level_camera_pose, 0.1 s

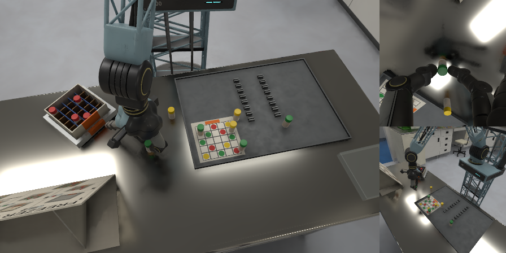R -125 658 337, 0 100 0, -80 0 60, 20, tips 0 -23 176, 30 125 157, 0 20 179, -30 123 158. Camera 1583, 0 86 51, 100 0 0
R469665334500600500420500560020t500500500i500500500m500500500r500500500

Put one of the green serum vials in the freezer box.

R469665334500600500420500560002t500505498i500499500m500491497r500502498
